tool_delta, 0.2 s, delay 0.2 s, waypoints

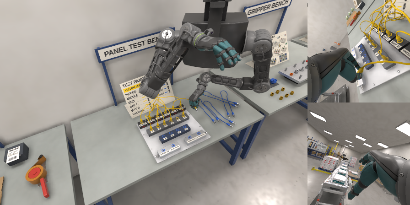R 244 371 586, 46 65 -61, 12 -72 -68, 96, tips 15 -12 123, 21 106 124, 4 106 125, -13 107 122. L 218 934 933, 14 96 -23, 86 -1 51, 1, tips 12 -35 123, 16 -58 124, 7 -45 63, -10 -43 56. Base. Camera 1109, -6 68 73, 100 9 0

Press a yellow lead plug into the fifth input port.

R500499501501500500500 L514466475502533513499t506488497i502510497m500500501r500501501 B500500500
